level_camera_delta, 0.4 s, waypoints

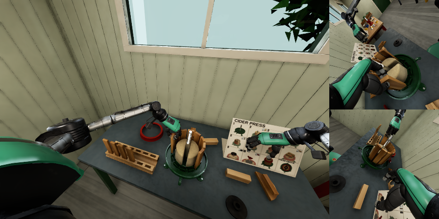R 466 499 324, 0 100 0, -86 0 51, 65, tips 15 6 124, 21 87 126, 4 87 126, -13 87 122, -27 89 109. L 48 507 433, 6 99 11, -94 2 35, 8, tips 15 -33 124, 23 -57 125, 6 -56 125, -10 -43 55, -22 -42 51. Base. Camera 770, 0 58 81, 100 0 0

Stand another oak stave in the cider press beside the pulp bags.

R500500500500500500499t500500500m500500500r500501500l500500500 L503510499503500498492t502479492i498511495m499510495r500500500l500500500
